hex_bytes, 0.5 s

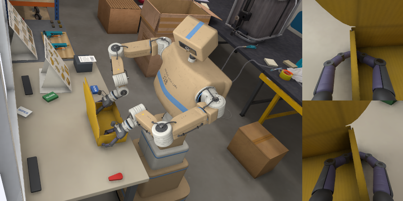R -124 1127 1188, -68 69 -25, -20 16 97, 4, tips 0 -1 141, 0 19 144. L -23 1121 957, -68 69 -26, -37 -1 93, 4, tips 0 12 142, 0 -8 143. Base. Camera 1942, 13 62 77, 98 -21 0

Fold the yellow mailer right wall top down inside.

8AA81D74784385E56EE058006FC84E8009DE8A88047FC81D800800800FFF80081C8148007DC814800800800
